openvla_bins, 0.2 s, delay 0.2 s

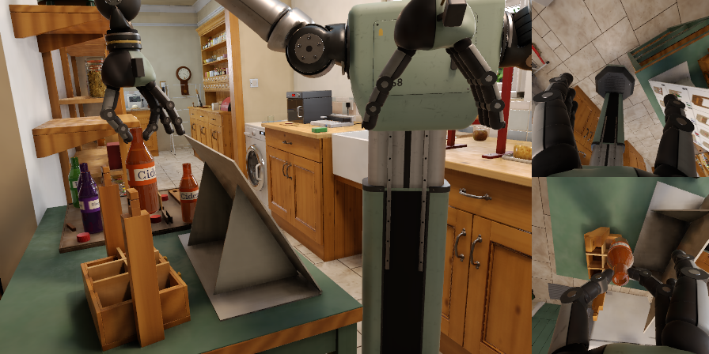R -243 -83 737, 6 97 24, 76 -20 61, 16, tips 0 -18 144, 23 79 145, 0 17 146, -23 79 144. L 213 -79 513, 5 97 23, -97 -1 23, 126, tips 0 76 145, 23 -74 147, 0 -74 147, -23 -74 147. Base. Camera 1227, -5 -97 -23

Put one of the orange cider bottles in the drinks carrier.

128 142 93 128 122 126 4 128 128 128 128 128 128 128 128 128 128 128 128 128 128 128 128 128 128 255 128 128 128 128 128 128 128 128 128 128 128 128 128 128 128
